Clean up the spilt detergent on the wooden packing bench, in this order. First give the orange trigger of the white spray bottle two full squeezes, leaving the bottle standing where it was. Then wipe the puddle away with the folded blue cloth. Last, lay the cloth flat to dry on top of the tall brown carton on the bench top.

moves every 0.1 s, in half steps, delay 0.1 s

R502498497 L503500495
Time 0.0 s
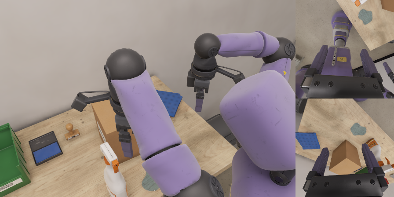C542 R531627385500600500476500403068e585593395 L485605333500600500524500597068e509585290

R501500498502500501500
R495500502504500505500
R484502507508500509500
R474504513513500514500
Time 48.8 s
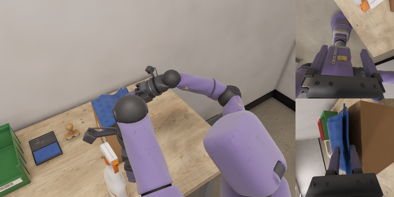C542 R473653419415552506552582526020e566647411 L485630333500600500524500597068e506609288

hold
R502498497500500500514
R502498497500500500512
hold
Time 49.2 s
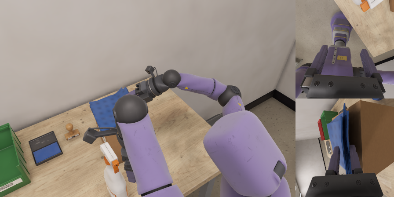C542 R473653419415552506552582526020e566647411 L485630333500600500524500597068e506609288

hold
hold
hold
R505496496
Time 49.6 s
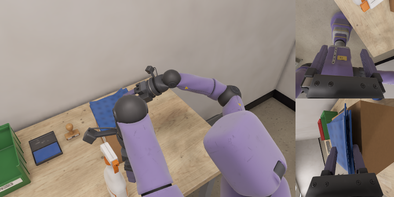C542 R472653419415552506552582526032e566647411 L485630333500600500524500597068e506609288

R517492494
R533486491
R544484491
R551480492500500500519
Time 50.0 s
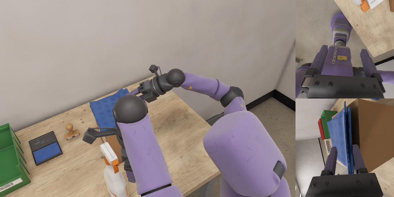C542 R476651418415552506552582526032e568649411 L485630333500600500524500597068e506609288

R546456492
R537430491500500500531
R527424492
R519430495501500498519
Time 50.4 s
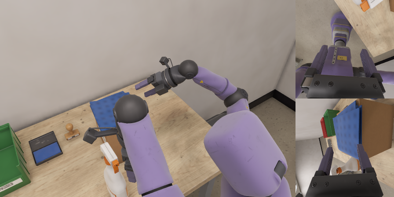C542 R486642417415552506551582526049e572650411 L485630333500600500524500597068e506609288

R515446497
R513460498
R506478497
hold
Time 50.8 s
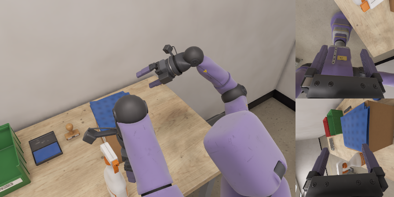C542 R489630417415552506552581526068e569644410 L485630333500600500524500597068e506609288

R502498497
hold
hold
hold
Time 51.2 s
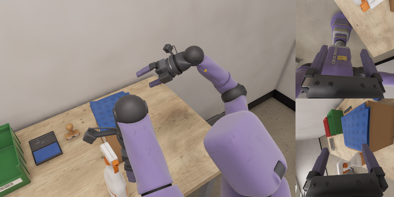C542 R489629417415552506552581526068e569644410 L485630333500600500524500597068e506609288

hold
hold
hold
hold
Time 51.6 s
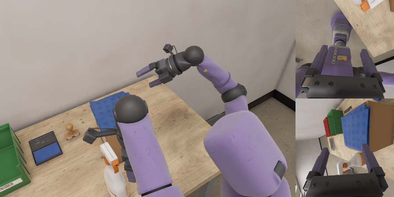C542 R489629417415552507552581526068e569644410 L485630333500600500524500597068e506609288

hold
hold
hold
hold
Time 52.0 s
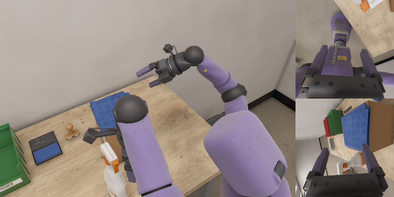C542 R489629417415552507552581526068e569644410 L485630333500600500524500597068e506609288

hold
hold
hold
hold
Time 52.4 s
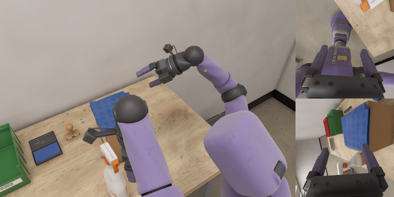C542 R489629417415552507552581526068e569644410 L485630333500600500524500597068e506609288

done
